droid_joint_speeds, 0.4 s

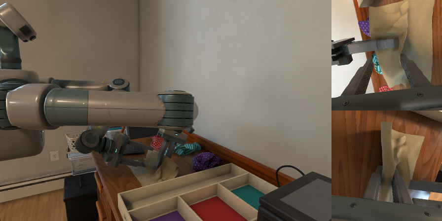R joints 90 35 -101 90 -70 93 -34, 555 -203 34, -41 2 -91, -91 4 41, 22. L joints 94 -21 -120 116 35 -112 49, 504 -166 71, 91 -4 -41, -40 2 -91, 66. Torso joints 582. Base. Camera 158 -876 423, 52 84 -18, 85 -52 2

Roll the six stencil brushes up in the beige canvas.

[0.00, 0.00, 0.00, 0.00, 0.00, 0.00, 0.00, 0.84, 0.00, 0.00, 0.00, 0.00, 0.00, 0.00, 0.00, 0.49, 0.000, 0.000, 0.000, 0.000]
